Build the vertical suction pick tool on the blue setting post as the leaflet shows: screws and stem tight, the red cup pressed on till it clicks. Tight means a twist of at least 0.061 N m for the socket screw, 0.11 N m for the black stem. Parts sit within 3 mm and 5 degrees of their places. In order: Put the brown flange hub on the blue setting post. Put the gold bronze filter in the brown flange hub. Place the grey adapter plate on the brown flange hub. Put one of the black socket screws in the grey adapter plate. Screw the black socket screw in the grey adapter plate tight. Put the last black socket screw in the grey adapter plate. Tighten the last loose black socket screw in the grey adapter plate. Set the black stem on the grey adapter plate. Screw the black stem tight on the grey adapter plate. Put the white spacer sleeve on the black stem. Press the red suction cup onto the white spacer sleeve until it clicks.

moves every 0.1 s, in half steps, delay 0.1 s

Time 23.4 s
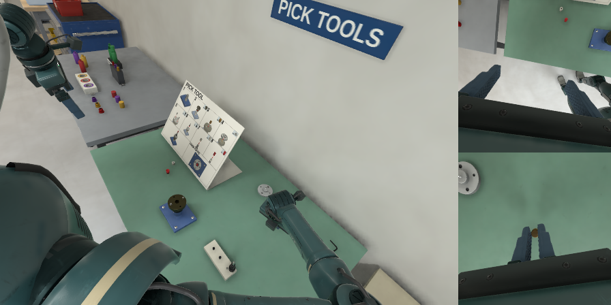C543 R552674355522594527578500437013e555597271 L398595392509595529559519421110e322564363

R378458510498488501500
R379458512500486500500
R377460512500486500500
R375460513499486502500
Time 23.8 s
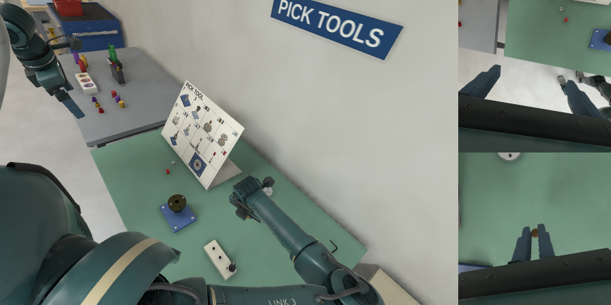C543 R526665357519594529584500445013e553598279 L398595392509595529559519421110e322564363

R375460513499488502500
R375462513500488500500e471506586
R375476511500486500500
R375492513500486500500
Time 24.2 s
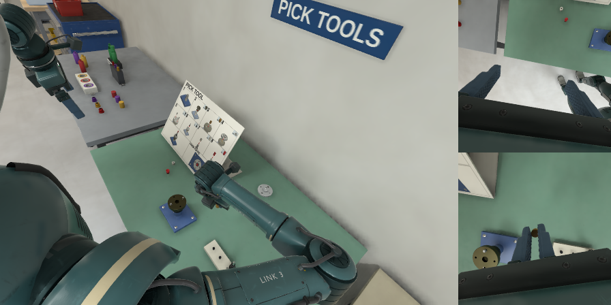C543 R503657359516594530588500452013e549600292 L398595392509595529559519421110e322564363

R381512511500488500500
R389526511500488500500
R415526508500490500500
R444516507500494500500
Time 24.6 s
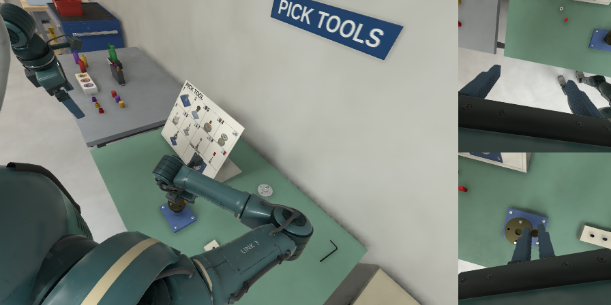C543 R474659362513594532592500461013e534607313 L397595392509595529559519421110e322564363

R471508501
hold
hold
hold
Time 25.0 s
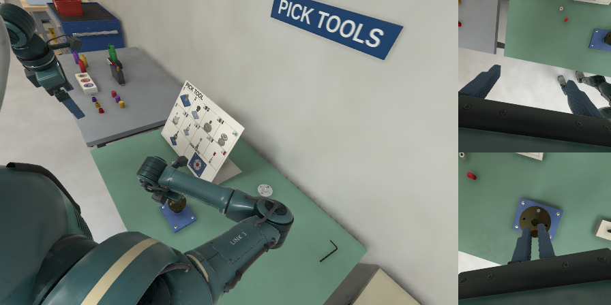C543 R469661362513594532593500463013e532609315 L398595392509595529559519421110e322564363

R506508513e502494501
R510518522
R510518520
R505516511501500502500
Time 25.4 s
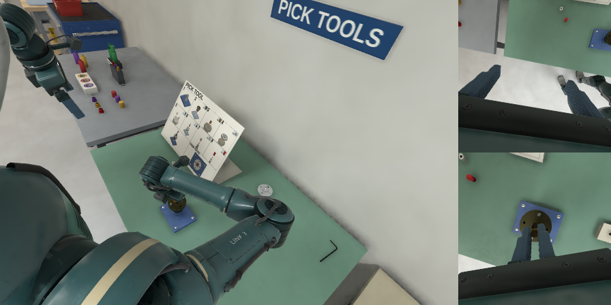C543 R471663365513594532593500463013e532608316 L397595392509595529559519421110e322564363

R501514504
R500514500
R500512500
R500512500
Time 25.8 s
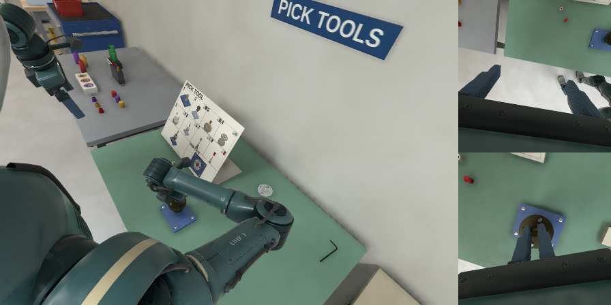C543 R471666366512594532593501463013e532610315 L398595392509595529559519421110e322564363

R500508500
hold
hold
R500500500500500500515
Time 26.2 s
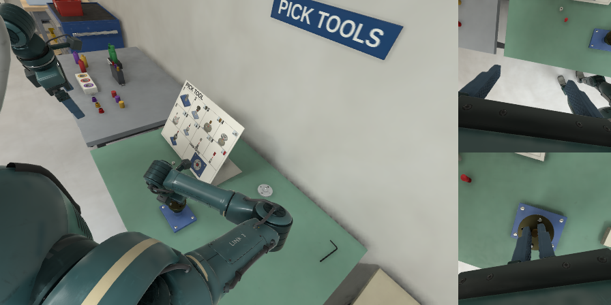C543 R471667366512594532593501463013e532610315 L398595392509595529559519421110e322564363

R500500500500500500507
hold
hold
R500488500
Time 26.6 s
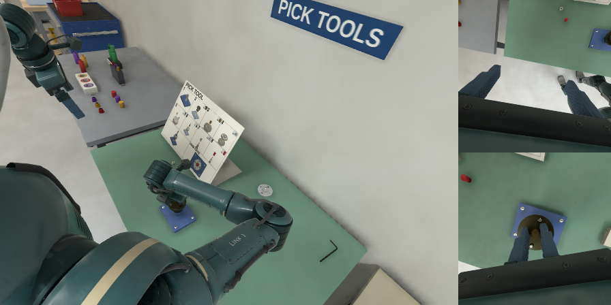C543 R471667366512594532593501463020e532610315 L398595392509595529559519421110e322564363

R500468500
R520456507500498500522
R557462520502496499500
R589478532504496499500
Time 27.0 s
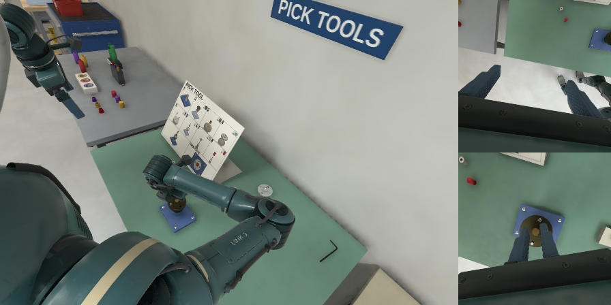C543 R472662366512594532593500463020e533607315 L397595392509595529559519421110e322564363

R605494538504494499500
R612508541504492499500
R612520541504492499500e535482451
R610528539506494498500
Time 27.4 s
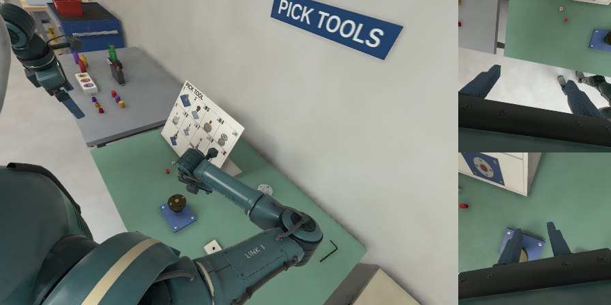C543 R496660375511593535595501468042e544602302 L398595392509595529559519421110e322564363

R612530541506494498500
R610532539506494498500
R610532541506494498500
R610534539506494498500
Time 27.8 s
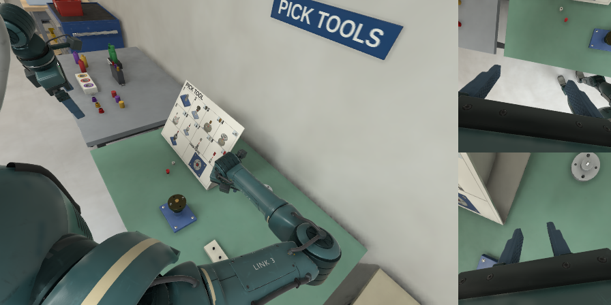C543 R520667384511592539596500473042e547602296 L398595392509595529559519421110e322564363

R608532540506492498500
R608532540506492498500
R599530538506494498500
R582526530504496499500
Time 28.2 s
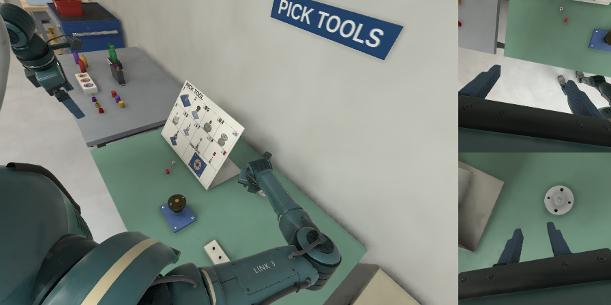C543 R544674392509590542598500478042e546604297 L398595392509595529559519421110e322564363

R560518523504496499500
R533510514
R512506507
hold
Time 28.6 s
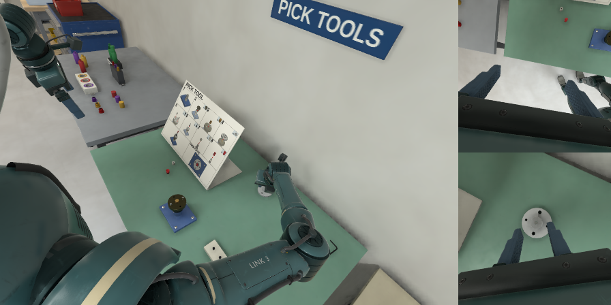C543 R555677396509589544598500480042e544606300 L398595392509595529559519421110e322564363

hold
hold
R502516506
R504532514
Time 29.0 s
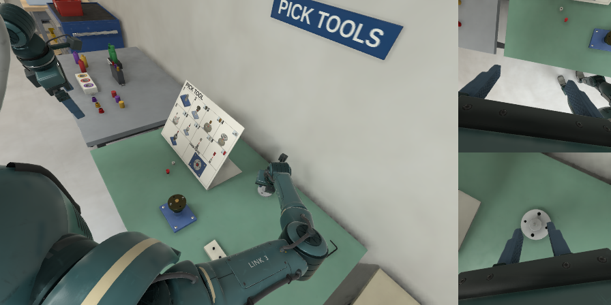C543 R555678396509589544598500480042e544606300 L398595392509595529559519421110e322564363

R503536518
R502530516
R500518508
R501508502
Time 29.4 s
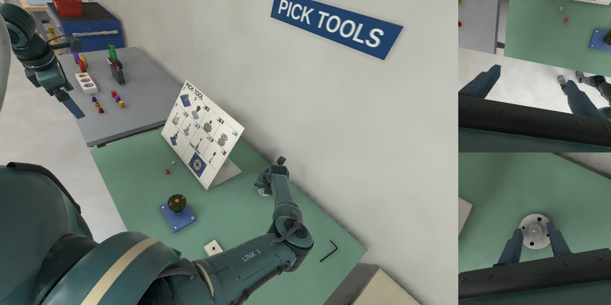C543 R556685400509589544598500480042e539610306 L398595392509595529559519421110e322564363

hold
R500500500500500500460
R501500502500500500460
R501500502500500500460
hold
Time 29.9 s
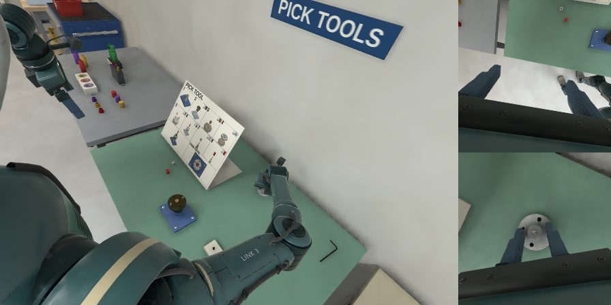C543 R556685400509589544598500480032e539610306 L398595392509595529559519421110e322564363

hold
hold
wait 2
R499478498
R493456496
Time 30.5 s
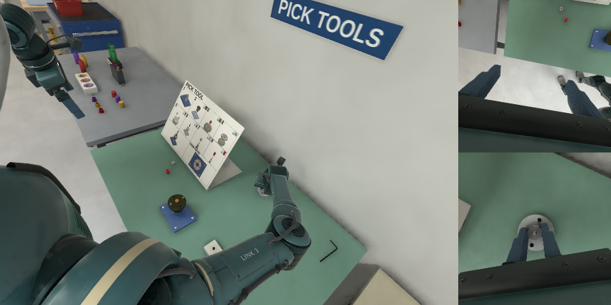C543 R556685400509589544598500480023e539609305 L398595392509595529559519421110e322564363

R464444481500502500500
R431448465500504500500
R411454453500506500500e534466456
R400458450498506501500e525474462
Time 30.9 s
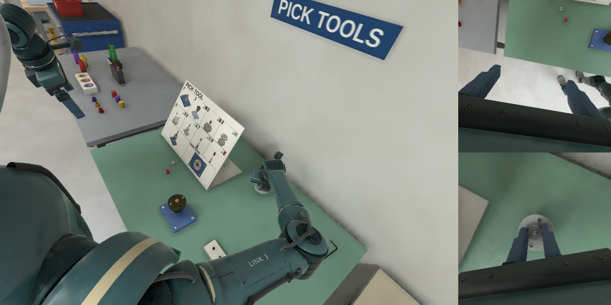C543 R546674395510589545598500478023e547603297 L398595392509595529559519421110e322564363

R395462447498506501500e517484471
R397462449498506501500e510490483
R395460447498508501500e506494490
R395460447498508501500e501496502
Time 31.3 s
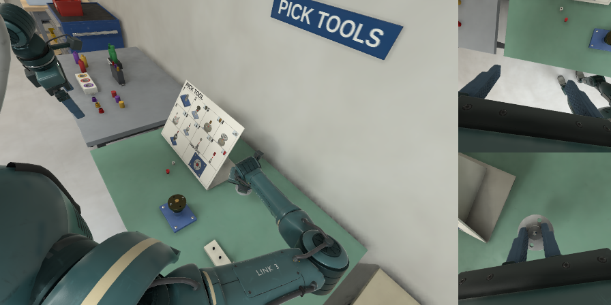C543 R527666385512589544597500474023e549600293 L398595392509595529559519421110e322564363

R397462447498506501500e495496514
R395462447498506501500
R393464448500506500500
R393470448500506500500
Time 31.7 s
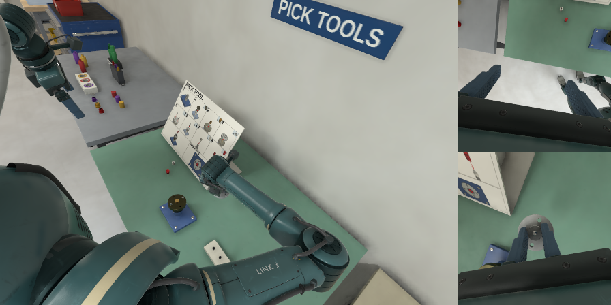C543 R505658374514589543595500469023e548600295 L398595392509595529559519421110e322564363

R391486446498506501500
R393502448498508499500
R400518452499506498500
R407526454500506500500e443536557
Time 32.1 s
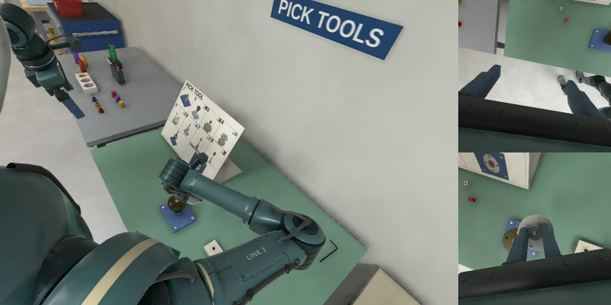C543 R480654361517589542593500464023e538606309 L398595392509595529559519421110e322564363

R429522465
R452516475
R478508487500502500500
hold
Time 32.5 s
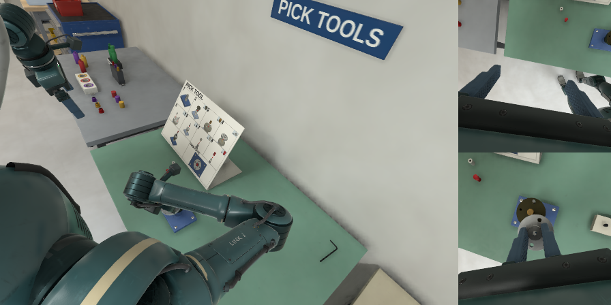C543 R466659355517589542592500462023e530611316 L397595392509595529559519421110e322564363

R500500500
hold
R501502504
R508504521
R517506539
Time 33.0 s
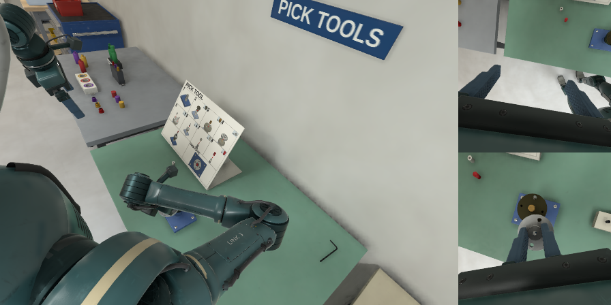C543 R466659355518589542592500461023e530611316 L398595392509595529559519421110e322564363

R521508548
R519510547501500502500
R513512532
R506512515
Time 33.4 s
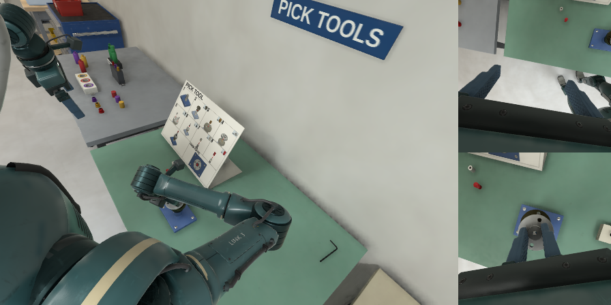C543 R470661364518589542592500461023e531610315 L398595392509595529559519421110e322564363

R501512504
R500512500
R500512500
R500512500
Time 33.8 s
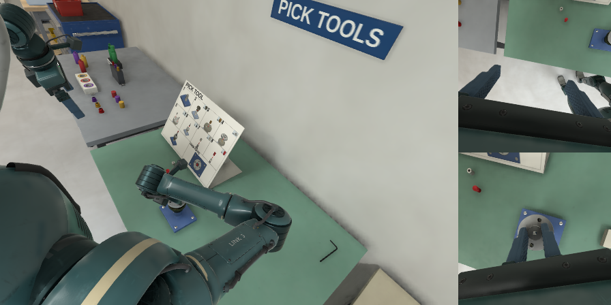C543 R471664366517589542592501461023e531611314 L398595392509595529559519421110e322564363

hold
hold
hold
R500500500500500500515
R500500500500500500512
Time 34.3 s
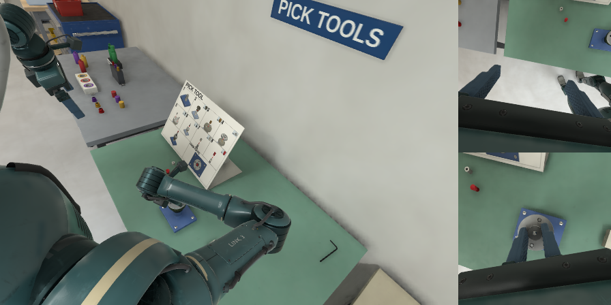C543 R471665366517589542592501461023e531612314 L398595392509595529559519421110e322564363

hold
hold
R500488500
R500464500
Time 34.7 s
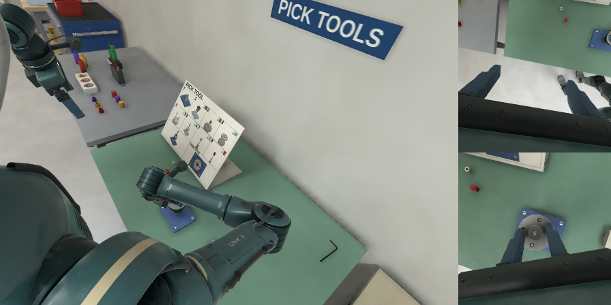C543 R471665366517589542592501461035e531611314 L398595392509595529559519421110e322564363

R517450487493490498484
R550452464478472495500
R578474442466458497500
R592508426461450500500e575452408
